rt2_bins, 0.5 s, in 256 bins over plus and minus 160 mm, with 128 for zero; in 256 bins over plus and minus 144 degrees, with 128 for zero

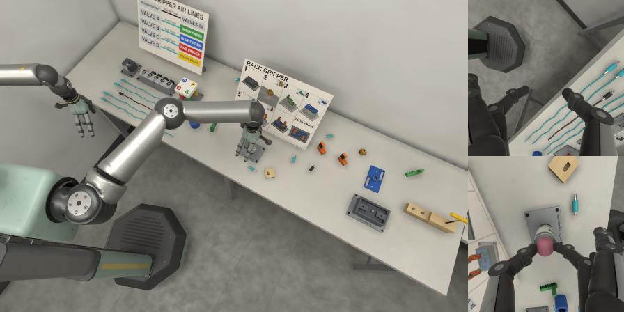R 504 -648 101, 0 0 -100, -90 44 0, 22, tips 0 -22 145, 23 82 144, 0 18 147, -23 82 144. L 510 124 129, -2 1 -100, 97 24 -1, 54, tips 0 36 145, 23 -102 129, 0 -35 146, -23 -102 129. Base. Camera -6 -694 1178, 37 10 -92, 17 -98 -4

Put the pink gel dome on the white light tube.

0 128 128 121 128 128 128 241 128 128 128 128 128 128 128 128 128 128 128 128 128 128 128 128 128 128 145 128 128 128 128 128 128 128 128 128 128 128 128 128 128 128
